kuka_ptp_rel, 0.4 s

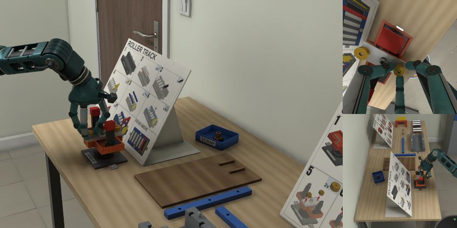R joints 76 8 95 30 -77 129, 223 -364 93, -1 0 -100, -90 43 1, 27, tips 0 -21 151, 20 11 152, -19 11 151. Torso joints 840. Base. Camera -614 -1254 646, 75 54 -38, 59 -81 1

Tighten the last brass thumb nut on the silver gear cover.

PTP_REL {A1 0.67, A2 1.09, A3 -1.38, A4 2.52, A5 -3.81, A6 -6.36}
GRIP(26.3)
